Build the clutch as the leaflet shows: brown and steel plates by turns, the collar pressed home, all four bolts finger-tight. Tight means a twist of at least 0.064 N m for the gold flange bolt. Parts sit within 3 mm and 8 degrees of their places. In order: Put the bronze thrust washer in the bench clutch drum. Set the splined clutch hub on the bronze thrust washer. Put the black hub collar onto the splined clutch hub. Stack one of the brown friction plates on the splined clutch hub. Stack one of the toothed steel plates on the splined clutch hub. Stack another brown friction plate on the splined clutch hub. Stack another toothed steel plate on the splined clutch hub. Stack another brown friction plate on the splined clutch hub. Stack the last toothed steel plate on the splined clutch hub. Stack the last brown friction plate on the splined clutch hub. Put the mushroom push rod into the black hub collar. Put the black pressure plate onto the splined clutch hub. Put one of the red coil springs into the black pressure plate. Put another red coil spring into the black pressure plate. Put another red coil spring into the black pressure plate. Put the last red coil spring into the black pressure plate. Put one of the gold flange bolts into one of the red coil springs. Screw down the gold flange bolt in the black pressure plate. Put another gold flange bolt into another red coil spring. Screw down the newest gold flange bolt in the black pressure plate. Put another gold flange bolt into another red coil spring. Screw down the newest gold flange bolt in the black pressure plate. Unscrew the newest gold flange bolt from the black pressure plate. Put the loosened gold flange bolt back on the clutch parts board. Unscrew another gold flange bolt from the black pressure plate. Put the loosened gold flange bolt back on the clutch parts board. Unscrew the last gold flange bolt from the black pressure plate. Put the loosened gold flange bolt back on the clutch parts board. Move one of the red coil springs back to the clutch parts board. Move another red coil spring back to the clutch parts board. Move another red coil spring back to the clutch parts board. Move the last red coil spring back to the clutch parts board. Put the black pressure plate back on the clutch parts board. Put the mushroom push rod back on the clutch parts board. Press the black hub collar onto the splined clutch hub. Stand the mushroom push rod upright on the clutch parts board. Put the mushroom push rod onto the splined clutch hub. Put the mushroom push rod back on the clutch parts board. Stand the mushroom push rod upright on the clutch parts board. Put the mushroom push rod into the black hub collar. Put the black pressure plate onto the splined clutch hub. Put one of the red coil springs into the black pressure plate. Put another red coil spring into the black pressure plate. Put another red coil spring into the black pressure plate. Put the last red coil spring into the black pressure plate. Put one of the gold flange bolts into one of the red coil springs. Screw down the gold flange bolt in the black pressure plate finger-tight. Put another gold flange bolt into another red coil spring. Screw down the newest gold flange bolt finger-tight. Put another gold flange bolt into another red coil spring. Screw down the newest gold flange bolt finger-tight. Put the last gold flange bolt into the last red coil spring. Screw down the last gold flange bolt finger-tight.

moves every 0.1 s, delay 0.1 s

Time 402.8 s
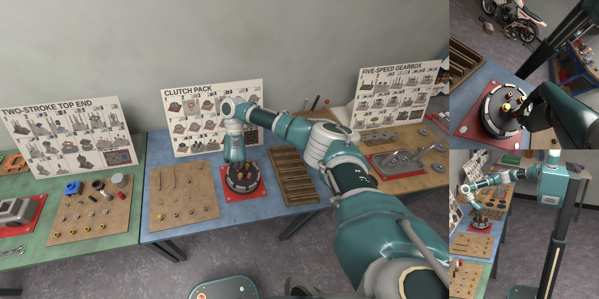C553 R516656347501600500503500400001t515535624i516558626m507545562r490543555l478542551e563586315 E489553

R500499499501509500500t500502500i500498500
R500499499501527500500t500499500i500501500
R500499499501545500500t501499500i500501500
R500499498501554501500t501498500i500502500
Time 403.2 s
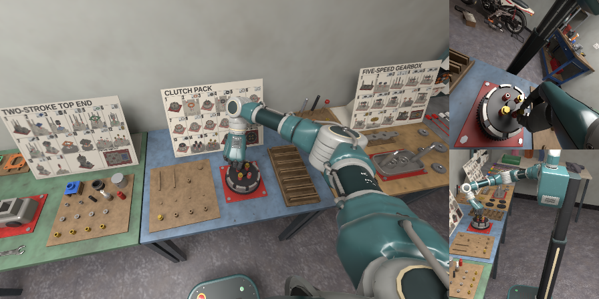C553 R517656347501600500466501406004t515534624i516560626m507545562r490543555l478542551e570588311 E489553

R499499498501557501500t501497500i500502500e545505476
R499499499501557501500t500496500i499505499m500500502r500499502l500499501
R498499499501556501500m500497504r500499503l501498505
R499499499501555501500m500499505r500498507l500499504
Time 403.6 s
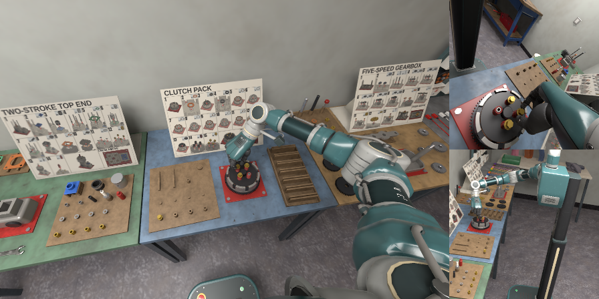C553 R516655347502600500407502462009t515530625i515564625m507544564r490542557l478541552e588590300 E489553

R499499499501553501500i500501500m499499508l501498504e535493474
R499499498501548501500i500499500l501499504
R498500498501543501500m500500505r500500502l501499504e519498481
R497500498501541501500r500500502e511513478
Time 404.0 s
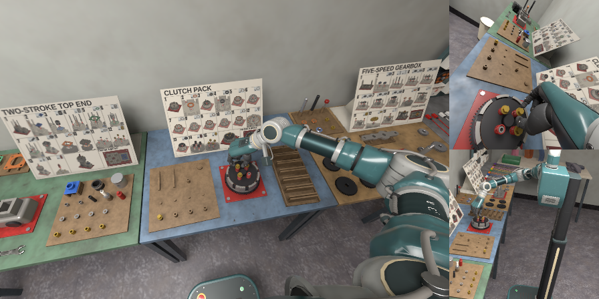C553 R516655347502600499406502533010t515529624i515565625m506543572r490540563l479539558e599588291 E489553

R497499498501541501500m500500502r500500502e503529474
R498499498501542501500r500500502l500500501e493542470
R499499499502546500500e481551468
R500500500501552500500
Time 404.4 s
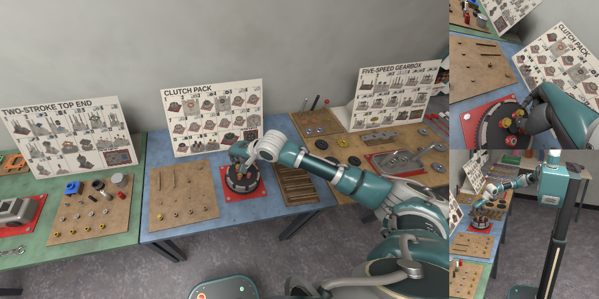C553 R516655347500600499443501582009t515529624i515564625m506543574r490540565l479539559e596604279 E489553

R500501500501556500500
R500501500501557499500
R499500499501546499500
R499500498500524499500
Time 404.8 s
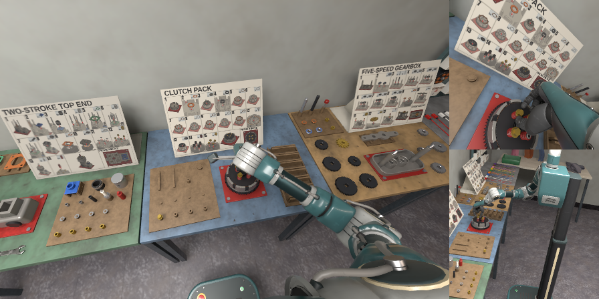C553 R516656348499600500511500599009t515529624i515564625m506543574r490540566l479539560e583617275 E489553

R499500498500507499500
hold
R499500498500500499500
hold
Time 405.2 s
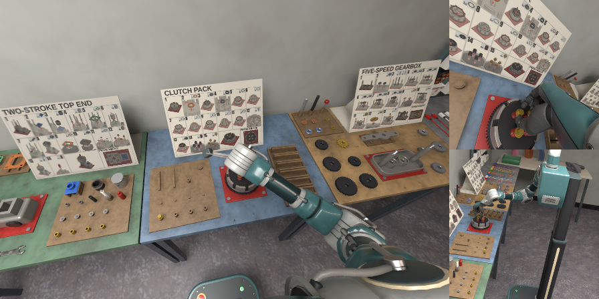C553 R516656348500600500523500597009t515529624i515564625m506543574r490540566l479539560e577621275 E489553

R499499499
Rt500505500i500496500
R499499499500498500500
R499499499500496500500t500505500i500496500
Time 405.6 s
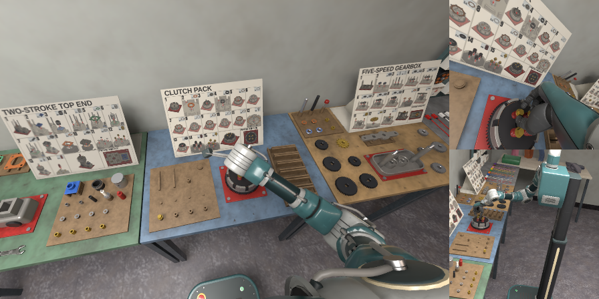C553 R516656348500600500522500598005t515533625i515562625m506543574r490540566l479539560e577621275 E489553

R499500499500495499500t500505500i501496500
R499500499500489499500t500501500i501496500
R499500499500478500500i501496500
R500500499500465500500t500505498i500497499
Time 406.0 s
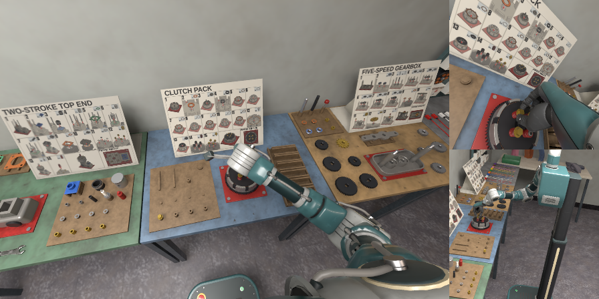C553 R516656348501600500509500600002t515534625i516559626m506543574r490540566l479539560e580620275 E489553

R500500499499452500500t501510497i501494498m500500498r500500498l500501498
R499500498499447500500t501514496i502490496m500500497r500500497l501500497
R499499498500448501500i502489496m500500497r500500497l501500497e531456520
R498499499500450501500m500500497r500500497l501501497e524449529
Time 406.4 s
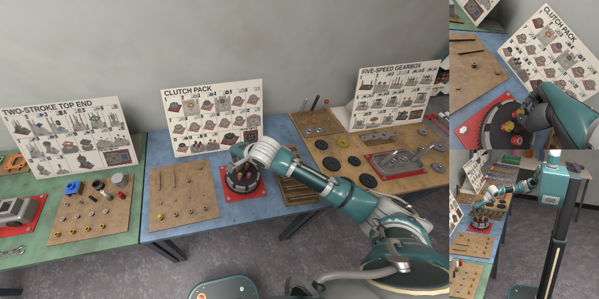C553 R516656347502600499443501582000t515536624i517559625m506543572r490540563l479539557e593608277 E489553

R499499499500455501500m500500497r500500497l501500497e513450532
R500500499499459501500m500500497r500500497l500500498e503461529
R501500499499459500500m500500497r500500497l500500498
R500499499499457500500
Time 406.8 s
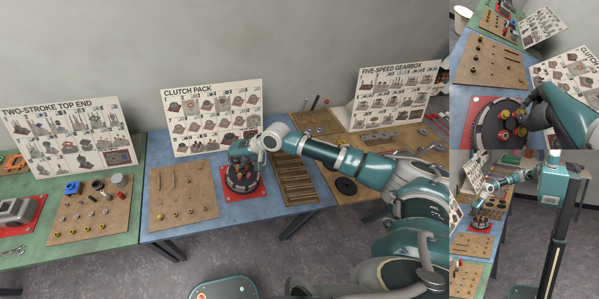C553 R516655348501600500403501523000t515536624i516558625m506543568r490540559l479539554e598587292 E489553

R499500499499454500500m500500497r500501498l500501498
R499500499499450500500
R499500498499446500500m500500497e461501529
R499500498499443499500m500501498r499501499l500501499
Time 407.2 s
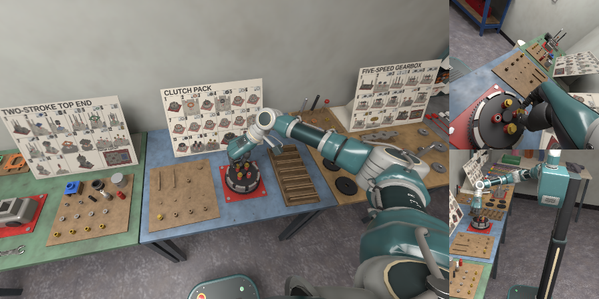C553 R516655348500600500408501462000t516536624i516559625m506543565r490541558l479540552e590589299 E489553

R499500498499441499500
R500500498499441499500e452490528
R500499498499442499500m500501499r500501499l500501499
R500499499500456498500
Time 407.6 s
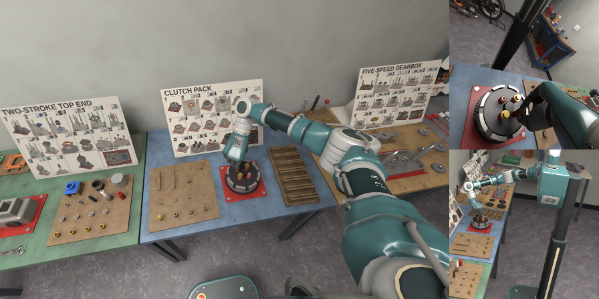C553 R516656347499600500479500402000t515536624i516559625m506545563r490542556l478542551e568586313 E489553

R500499499500479498500
hold
hold
hold
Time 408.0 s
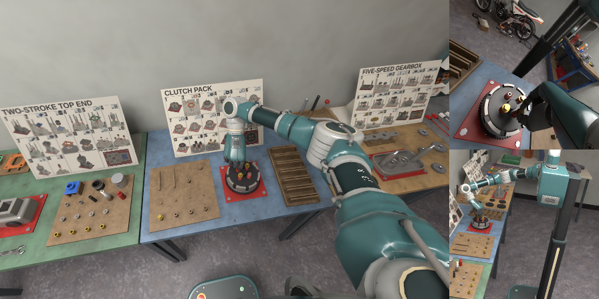C553 R516655347500600500497500400001t515536624i516559625m506545563r490542556l478542551e564585315 E489553

hold
R499500498500503500500t501508498i500492498r500501500
R500499498500509500500t500502499i500498499r500501500
R500499498500527500500t500499500i500501500r500499500
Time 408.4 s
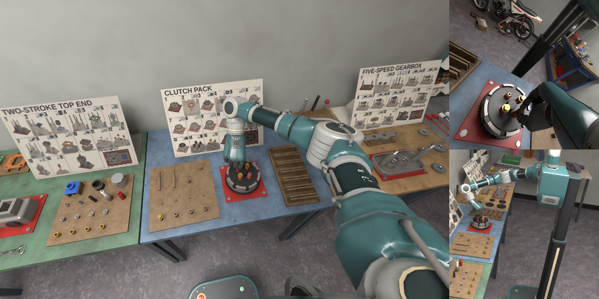C553 R517655347500600500491500400001t514536625i516559625m506545562r490543556l478542551e565586314 E489553

R499499498501545500500t501499500i501502500r500499500e532504487
R500499498501555501500t501499500i500502500
R500499499501557501500t501498500i500503500
R499499499501557501500t501496500i500504500e544501473
